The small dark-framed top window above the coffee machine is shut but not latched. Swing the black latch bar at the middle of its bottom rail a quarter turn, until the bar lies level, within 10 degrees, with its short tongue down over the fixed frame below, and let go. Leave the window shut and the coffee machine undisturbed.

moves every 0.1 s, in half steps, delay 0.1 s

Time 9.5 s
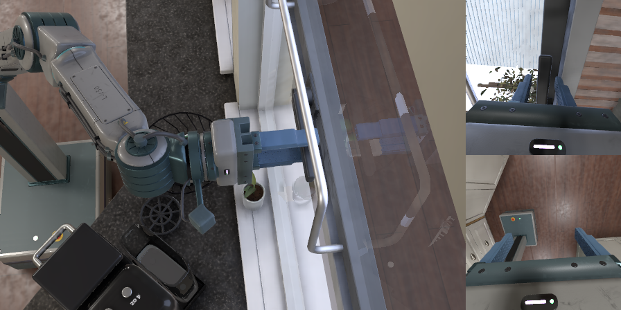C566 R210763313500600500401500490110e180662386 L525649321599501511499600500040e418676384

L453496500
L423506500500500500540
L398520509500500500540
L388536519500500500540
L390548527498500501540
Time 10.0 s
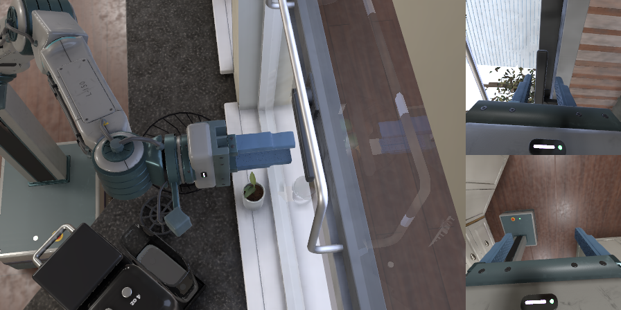C566 R210763313500600500401500490110e180662386 L515651321599501511499600501044e416671391

L414546526497498499540
L450532517500498500526
L481516508500498500500
hold
hold
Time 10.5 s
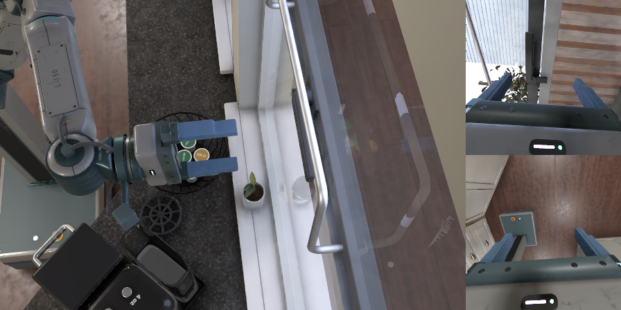C566 R209763313500600500401500490110e180662386 L499659325599500512500600500110e415666403

hold
L497494506
hold
L497494506
L497494506
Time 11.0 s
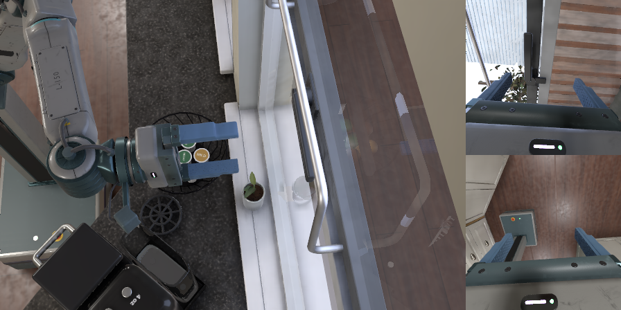C566 R209763313500600500401500490110e180662386 L500659324599500512500600500110e415666403

hold
hold
hold
hold
hold
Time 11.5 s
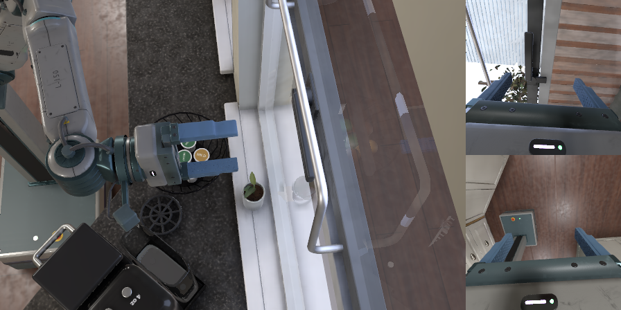C566 R210764313500600500401500490110e180662386 L499659325599500512500600500110e415665404

hold
hold
hold
hold
hold
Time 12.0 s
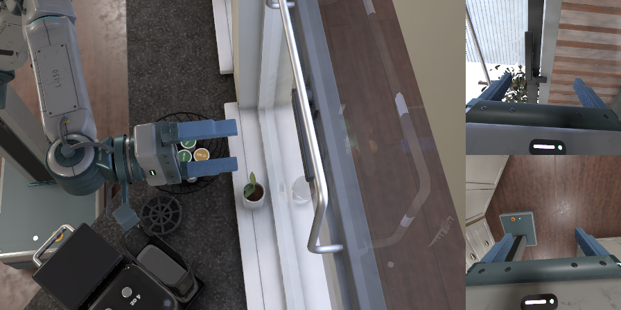C566 R209763313500600500401500490110e180662386 L499659325599500512500600500110e415665404

hold
hold
hold
hold
hold
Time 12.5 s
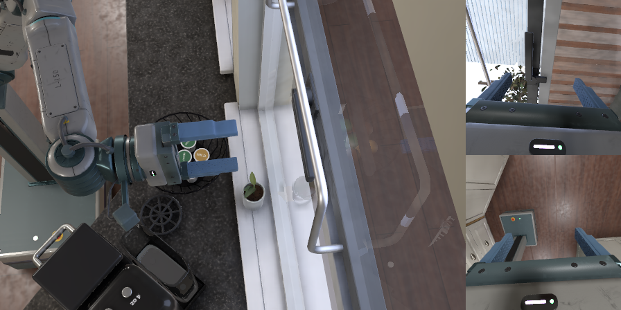C566 R209763313500600500401500490110e180662386 L499659325599500512500600500110e415665404

done
